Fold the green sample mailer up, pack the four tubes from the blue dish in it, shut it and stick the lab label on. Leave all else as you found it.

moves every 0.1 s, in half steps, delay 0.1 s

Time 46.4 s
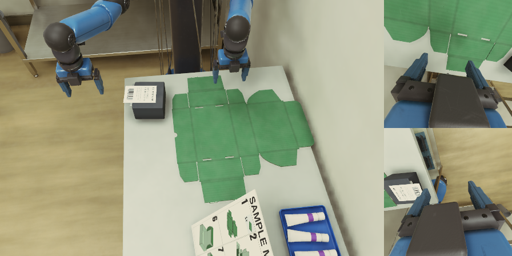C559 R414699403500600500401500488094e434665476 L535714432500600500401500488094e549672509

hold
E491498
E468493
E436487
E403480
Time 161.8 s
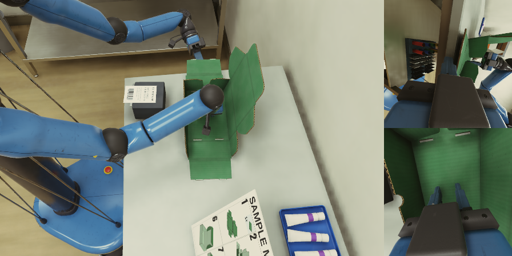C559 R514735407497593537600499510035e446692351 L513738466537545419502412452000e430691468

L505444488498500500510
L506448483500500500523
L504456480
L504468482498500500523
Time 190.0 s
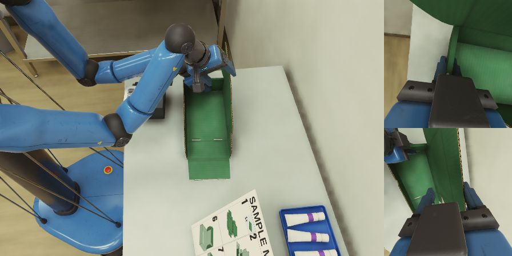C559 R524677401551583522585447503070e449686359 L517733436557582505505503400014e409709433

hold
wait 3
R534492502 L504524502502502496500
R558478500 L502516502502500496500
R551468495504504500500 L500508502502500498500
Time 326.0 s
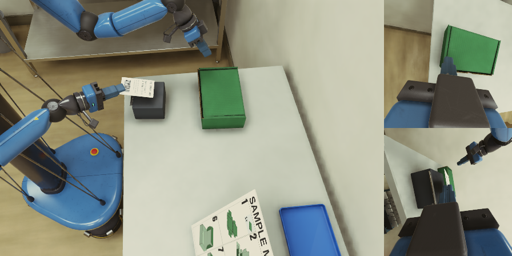C559 R443706414584515552517401501000e345686321 L516702450551585487505483402000e411679459

R531482495499498506500 L509500487502506498508
R537478496502498504500 L512498485502506498511
R537480496502498504500 L514498485502506498500
R539484496499498506500 L514500483502506496500
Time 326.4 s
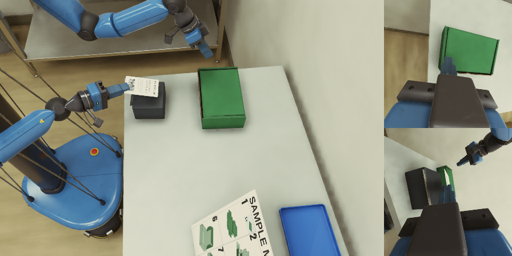C559 R449702413583518553521402500000e342687328 L518702448551585487501484401001e412678458

R539488496499498506500 L512500483502506496510
R545488497500498504500 L514500479502508496500
R555492498500498502500 L517500476504508496506
R563498496 L519500474504510496500
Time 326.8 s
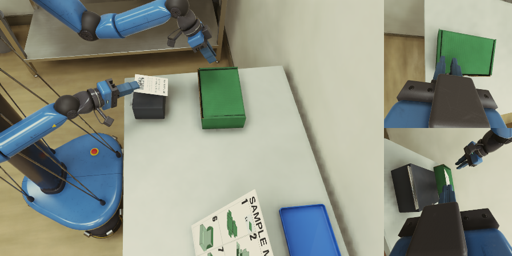C559 R459700412581521554524403501000e345691338 L521702443553584486495486401022e414677457

R567500497 L521500474504510496505
R568498499 L519500474504510496500
R569498497 L519502474504510496505
R567498497 L519500474504510496500
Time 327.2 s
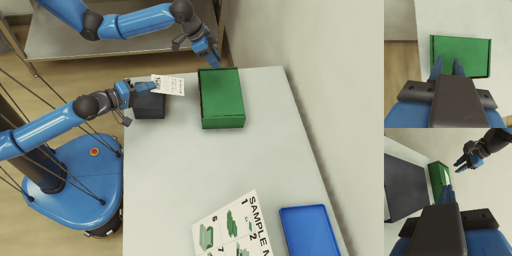C559 R474699412581521555524403501000e356694347 L525703438554583485487490401032e417674454

R566498499 L519500474504510496500
R566500501 L519502474502508496500
R566500501 L521500474502506496500
R566502501500500498500 L519502476502506496500
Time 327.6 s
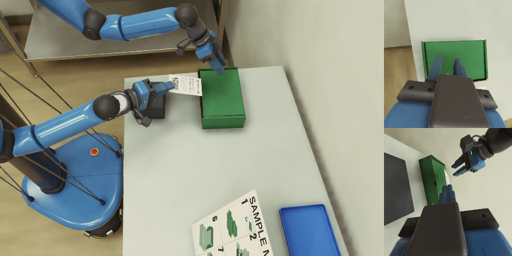C559 R487699412581521555524403501000e365695351 L529703433555582484481493402032e420672452

R566506501 L519500476502506496500
R566510501500500498500 L519502474502506498500
R564512503 L519502474502506498500
R564518505500502496500 L521502476502506498500
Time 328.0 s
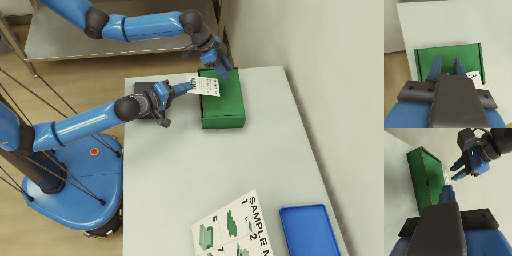C559 R502701412581519555523403501000e378695356 L533704427555581483476495403032e423668450

R564522507501502494500 L521502476502506498500
R554532508499500494500 L519502476502506496500
R540544506499500494500 L519504476502506496500
R522538502 L519504476502506498500
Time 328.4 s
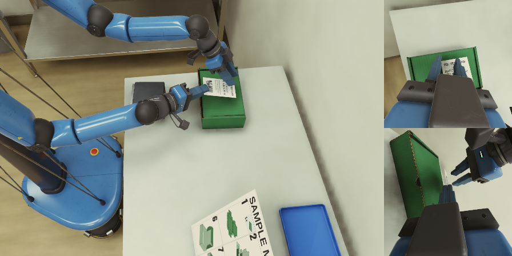C559 R517707414582516555518402501000e393692360 L539705421556581481471498404032e428662447

R508516499 L519502474502506498500
L512502481502506498500
L505500492502502498500
hold
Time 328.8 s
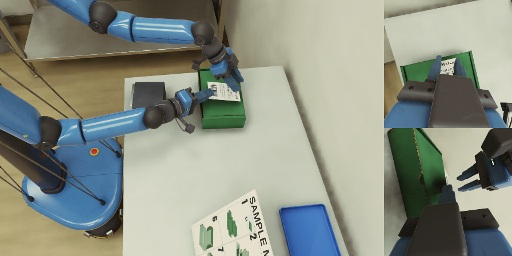C559 R519711413582515555518402501000e394692360 L542705416556580481467500405032e431658445

hold
hold
hold
hold
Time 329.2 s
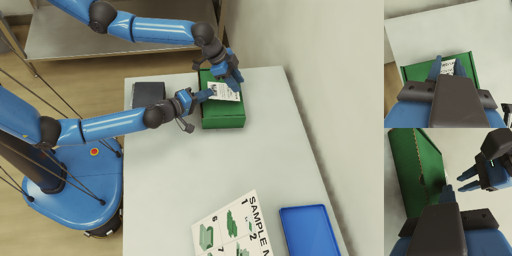C559 R519711414582515555518402501000e394692360 L542705416557580481468500405032e431658445

R498498502 L498498500
hold
hold
R500500502 L500500500
R500506502500500498500 L500508502
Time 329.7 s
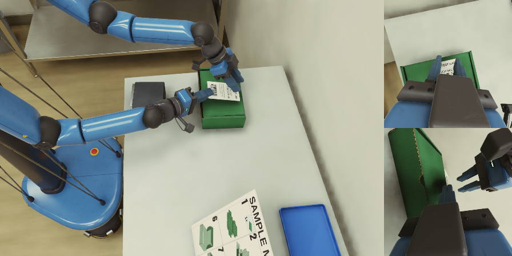C559 R519711414582515555518402501000e394692360 L542705416557580481468500405032e431658445

R502510500 L500518504500502498500
R502512500500500498500 L500522504
R500510500 L500520502
R498510500500500498500 L500518500
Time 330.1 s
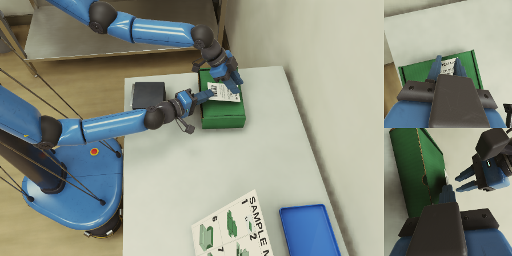C559 R519713414583514555516401501000e394692360 L542709417557580481467501406032e430659445

R498508500500500498500 L498520498
R500506500500500498500 L498516498
L500510500
L500506500
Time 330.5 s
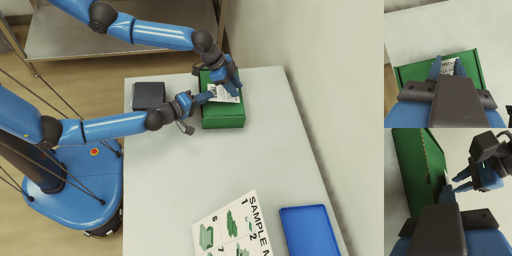C559 R519715414583513555515401500000e395692360 L542713417557580481467501406032e431658445

hold
hold
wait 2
L500502500498498502500
L500504500
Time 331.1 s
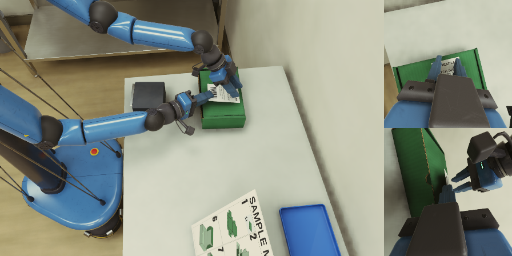C559 R519715414583513555515401500000e395692360 L542714417557580480467500405032e431658445

L500504500500500500500
L498506500
L498506500
L500504500
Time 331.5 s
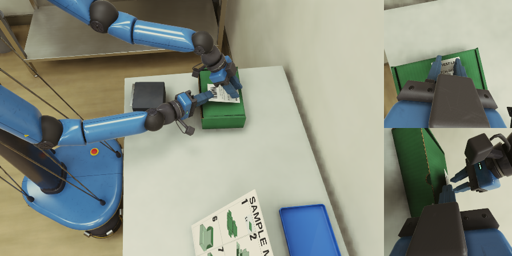C559 R519715414583513555515401501000e395692360 L542715417557580480467500405032e431657445

L500504500
L500506500
L498506500
L498508500
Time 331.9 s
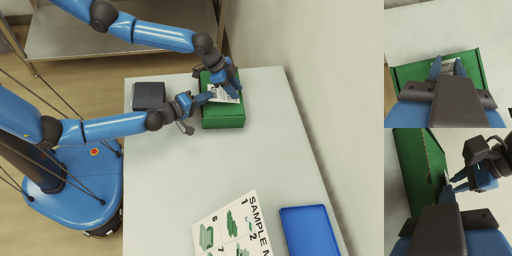C559 R519715414583513555515401501000e395692360 L542716417557580480467500405032e432657445

L498510500
R500500500 L498498500
hold
L500500500
